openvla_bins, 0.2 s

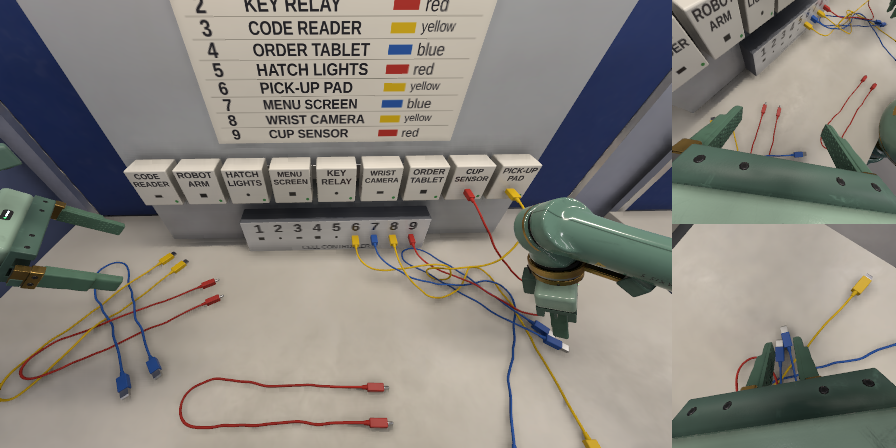R 403 177 448, 41 82 39, -59 57 -58, 27. L -334 42 372, 55 33 77, 50 60 -62, 110. Base. Head -3 44. Camera 505, 0 -72 -70

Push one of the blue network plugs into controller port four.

129 129 128 128 128 128 62 128 128 128 128 128 128 255 128 128 128 128 128
